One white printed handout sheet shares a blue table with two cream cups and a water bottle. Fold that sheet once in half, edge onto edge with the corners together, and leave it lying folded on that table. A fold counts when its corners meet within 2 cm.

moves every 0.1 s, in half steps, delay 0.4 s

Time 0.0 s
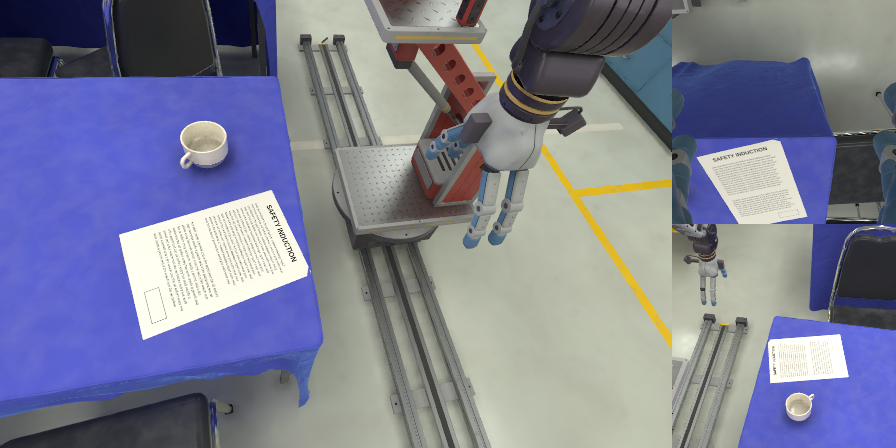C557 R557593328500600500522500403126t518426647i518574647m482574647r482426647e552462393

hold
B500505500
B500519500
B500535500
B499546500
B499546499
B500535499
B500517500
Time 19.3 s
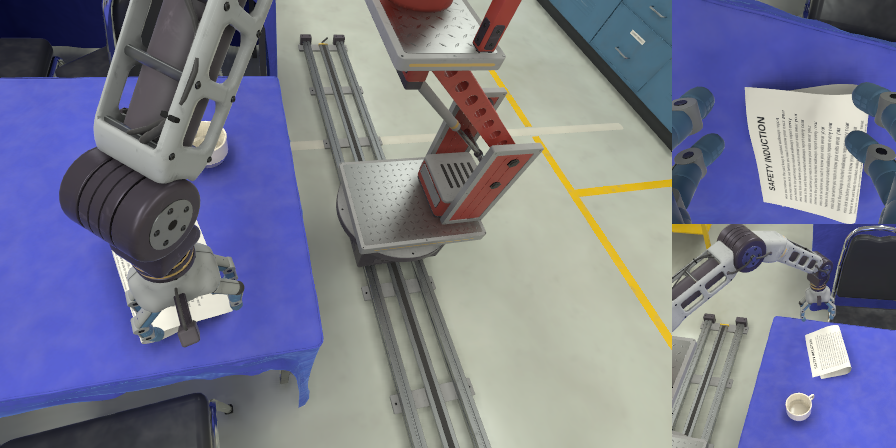C557 R468629293500600500411500454093t518445647i518554647m482554647r482445647e503507358

Rt500495500
Rt500498500i500503500
hold
Rt500499500
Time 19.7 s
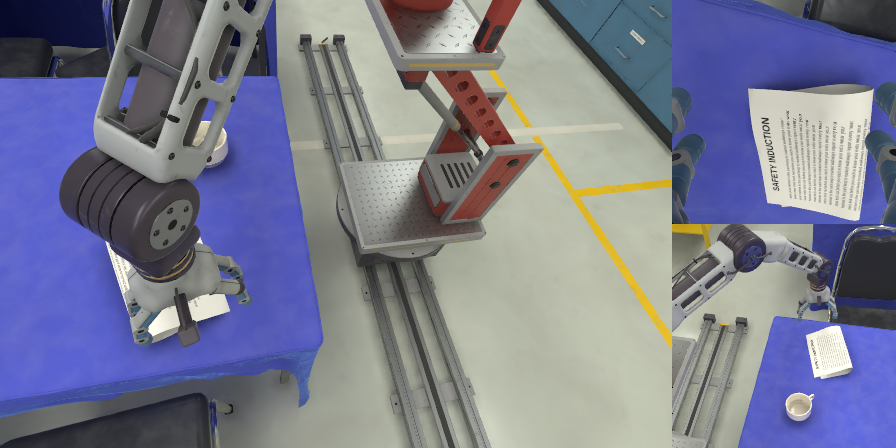C557 R468629293500600500411500454126t518428646i518571646m482571647r482429647e503507358

R497502503500494500500
R492504507500486500500
R486506512500476500500
R481506514500468500500
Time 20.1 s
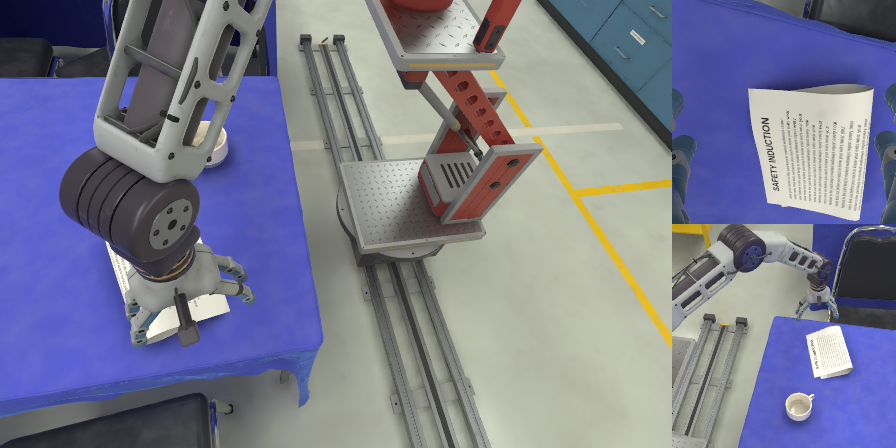C557 R468629293500600500411500454126t518426646i518574646m482574646r482426646e503507358

R479508515500462500500
R479508515500460500500
R482508516500462500500
R479508515500462500500
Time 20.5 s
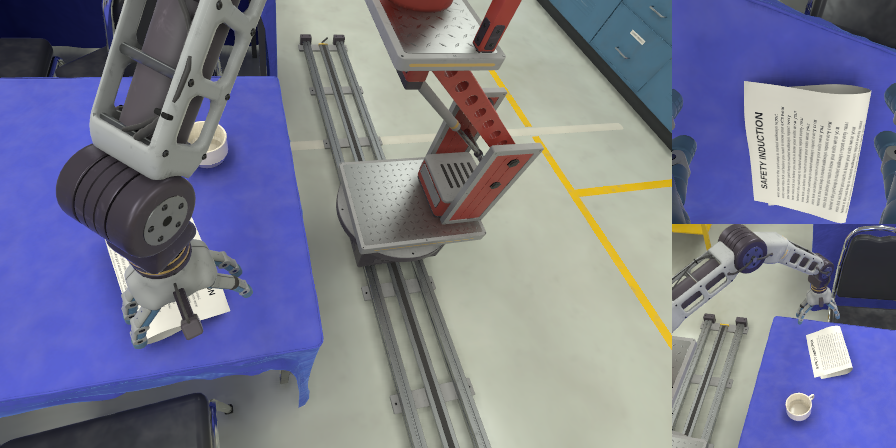C557 R467630294500600500417500444126t518426646i518574646m482574646r482426646e502507359

R479508515501462502500
R479508515501462502500
R482508516500462500500
R480508517500462500500
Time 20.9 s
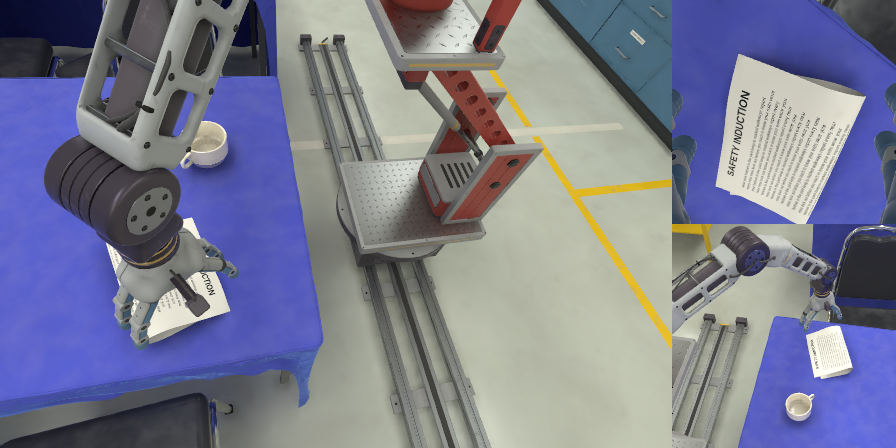C557 R462632298500600500437500422126t518426646i518574646m482574646r482426646e498508360

R479508515500462500500
R479508515500462500500
R479508515500462500500
R479508515500462500500
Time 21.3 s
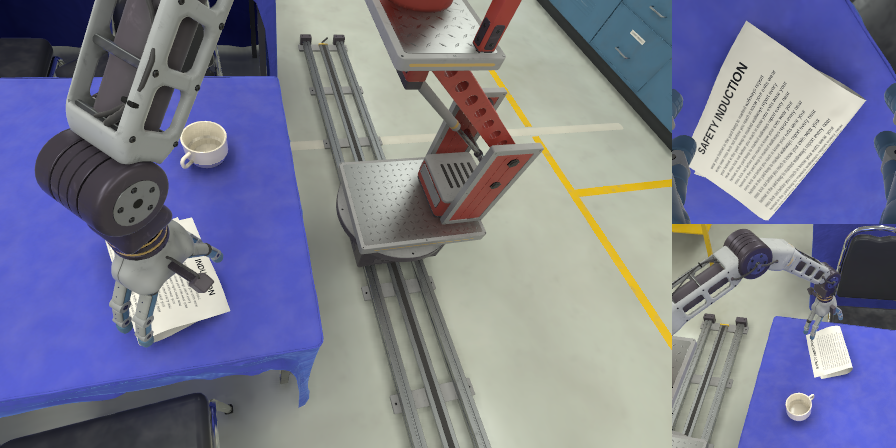C557 R458633301500600500460500408126t518426646i518574646m482574646r482426646e496508362

R479508515500462500500
R479508515500462500500
R479506515500462500500
R479508515500462500500
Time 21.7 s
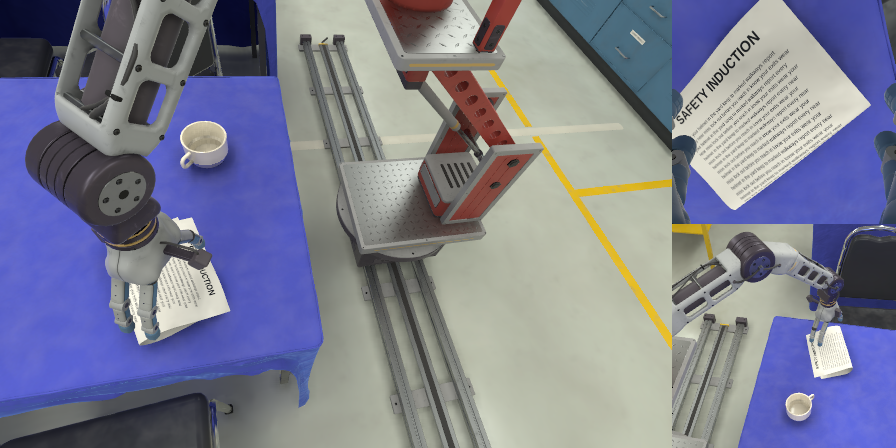C557 R454635304500600500486500401126t518426646i518574646m482574646r482426646e493509363

R479508515500462500500
R479508515501462502500
R479506515501462502500
R480508517500462500500
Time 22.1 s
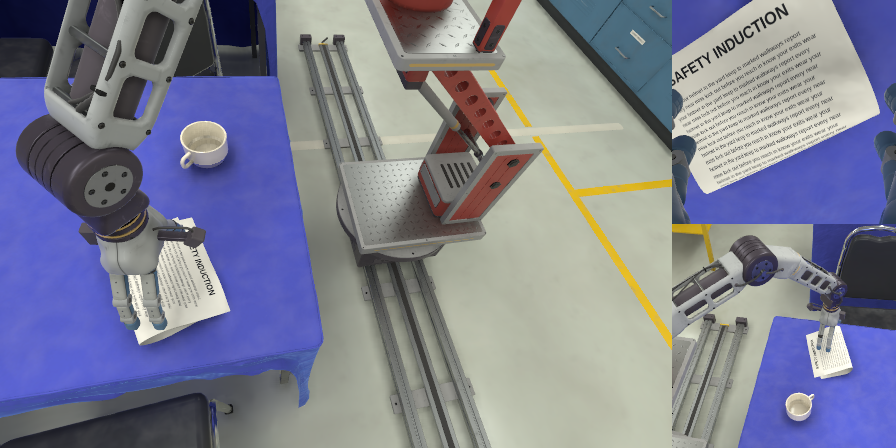C557 R450636307501600500512500401126t518426646i518574646m482574646r482426646e490510365

R482508516500466500500
R485508513500472500500
R491514505500482500500
R497528503
